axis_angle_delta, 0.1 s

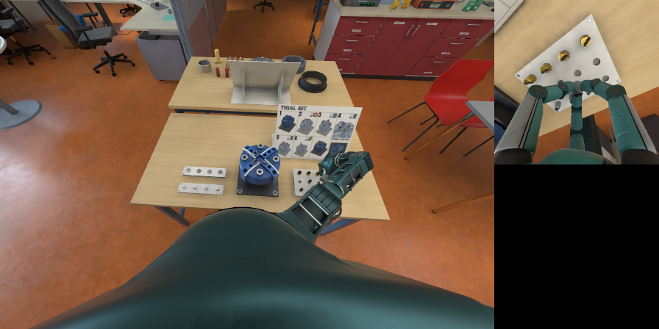R 444 -421 90, 0 0 -100, -95 -30 0, 11, tips 0 -12 151, 13 8 152, -11 6 152. Camera 99 -7 818, 52 -5 -85, -9 -100 0

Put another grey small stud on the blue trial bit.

position: 0.0 0.0 2.1; gripper: 0.0; thumb: 0.0 0.8 -0.4; index: -1.4 -0.7 -0.7; middle: 1.2 -0.7 -0.7
